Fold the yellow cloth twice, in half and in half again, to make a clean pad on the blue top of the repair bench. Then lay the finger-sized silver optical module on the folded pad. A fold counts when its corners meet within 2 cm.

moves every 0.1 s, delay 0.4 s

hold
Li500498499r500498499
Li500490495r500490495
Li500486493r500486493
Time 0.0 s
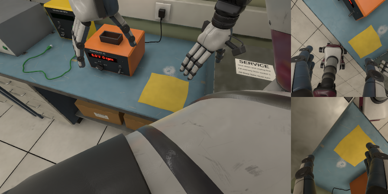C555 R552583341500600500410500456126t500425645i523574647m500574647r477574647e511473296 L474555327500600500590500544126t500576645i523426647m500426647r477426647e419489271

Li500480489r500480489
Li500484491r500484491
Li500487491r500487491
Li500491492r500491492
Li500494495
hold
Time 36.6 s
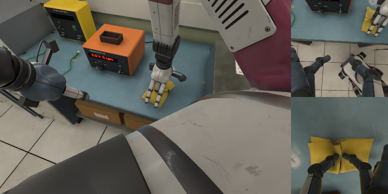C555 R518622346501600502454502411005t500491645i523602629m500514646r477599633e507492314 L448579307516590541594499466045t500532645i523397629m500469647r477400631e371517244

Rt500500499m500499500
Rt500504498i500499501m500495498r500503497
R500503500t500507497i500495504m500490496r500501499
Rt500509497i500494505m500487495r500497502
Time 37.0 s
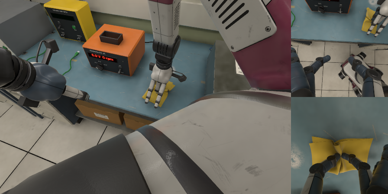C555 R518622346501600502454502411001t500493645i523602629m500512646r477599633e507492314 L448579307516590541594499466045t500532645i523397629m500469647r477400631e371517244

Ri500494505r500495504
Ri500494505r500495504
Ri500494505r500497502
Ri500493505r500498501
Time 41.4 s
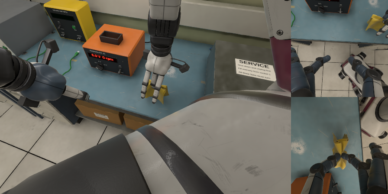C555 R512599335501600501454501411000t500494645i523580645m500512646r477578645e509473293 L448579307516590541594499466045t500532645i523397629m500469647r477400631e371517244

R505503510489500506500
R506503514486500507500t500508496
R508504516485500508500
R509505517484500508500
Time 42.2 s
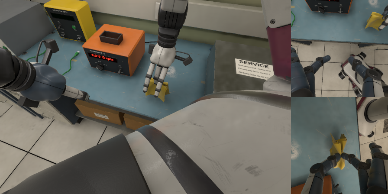C555 R514600340489597480456478413000t500494645i523580645m500512646r477578645e518477308 L448579307516590541594499466045t500532645i523397629m500469647r477400631e371517244

R515509527490500506500
R516510531495500503500
R516511533498500501500e506533519
R516513533e504533516
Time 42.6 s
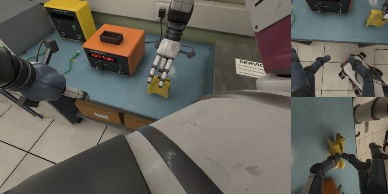C555 R518602347478588457460452422000t500494645i523580645m500512646r477578645e526489323 L448579307516590541594499466045t500532645i523397629m500469647r477400631e371517244

R514517531
R514520529
R513522526
R512522524
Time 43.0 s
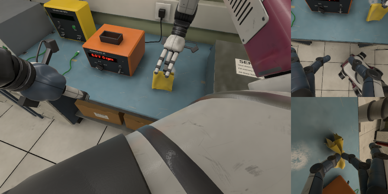C555 R525606360474581448463442427000t500494645i523580645m500512646r477578645e530503333 L448579307516590541594499466045t500532645i523397629m500469647r477400631e371517244

R509519519
R506514514
R503507507
hold
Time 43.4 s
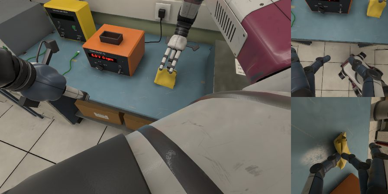C555 R531614372474581448463442428000t500494645i523580645m500512646r477578645e535519340 L448579307516590541594499466045t500532645i523397629m500469647r477400631e371518244

hold
R498493498
R497485495
R495476490
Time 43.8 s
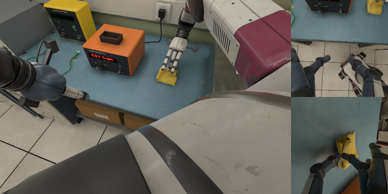C555 R534620378474581448463442428000t500494645i523580645m500512646r477578645e539529342 L448579307516590541594499466045t500532645i523397629m500469647r477400631e371518244

R492470485
R489466478 L500500500
R486466470e486453481
R483473463
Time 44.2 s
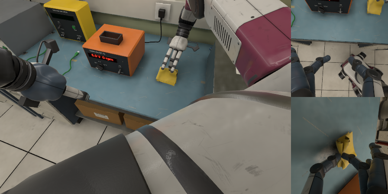C555 R533617377473582449463442427000t500494645i523580645m500512646r477578645e538525342 L448579307516590540594499466045t500532645i523397629m500469647r477400631e371518244

R482481457
R482488454
R482494453
R482498452
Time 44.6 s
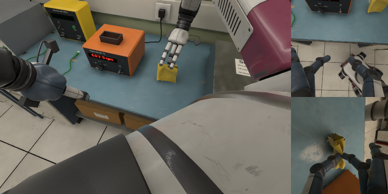C555 R529604368473582449463443427000t500494645i523580645m500512646r477578645e532507336 L448579307516590540594499466045t500532645i523397629m500469647r477400631e371517244

R481500452e487479478
R482500452
R482500452
R482501452
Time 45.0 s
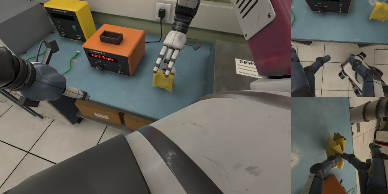C555 R521598349473582449463443427000t500494645i523580645m500512646r477578645e524492325 L448579307516590540594499465045t500532645i523397629m500469647r477400631e371517244

R482502453
R483507454
R484513456
R488521466
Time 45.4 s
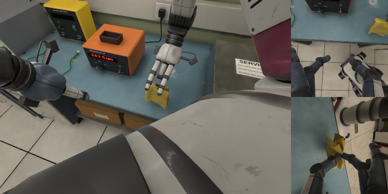C555 R513598329473582449463443427000t500494645i523580645m500512646r477578645e518484315 L448579307516590540594499466045t500532645i523397629m500469647r477400631e371517244

R492526478e498513513
R496525489
R499519495
R500510498
